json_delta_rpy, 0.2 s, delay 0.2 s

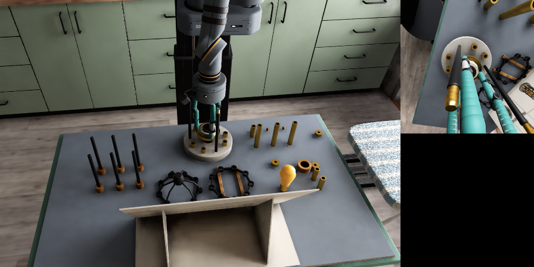R 437 -4 89, -1 0 -100, 27 96 0, 60. Base. Camera 1279 -61 863, -72 3 -69, 3 100 1

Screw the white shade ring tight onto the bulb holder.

{"arm": {"position": {"x": -0.2, "y": -0.1, "z": 0.5}, "rotation": {"roll": 0.0, "pitch": 0.0, "yaw": 22.1}}}
